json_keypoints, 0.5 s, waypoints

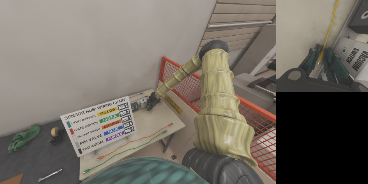R 667 -420 894, 27 4 -96, 95 13 28, 22. Base. Camera 127 -40 1679, 69 -32 -65, -42 -91 0
{"arm": {"points": [634.3, -423.9, 1008.8, 647.3, -422.5, 887.7, 687.1, -416.9, 899.3]}, "base": [0.0, 0.0, 0.000]}

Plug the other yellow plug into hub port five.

{"arm": {"points": [637.2, -423.3, 995.5, 661.1, -419.7, 877.6, 680.1, -417.0, 883.2]}, "base": [-0.1, 0.0, -0.001]}
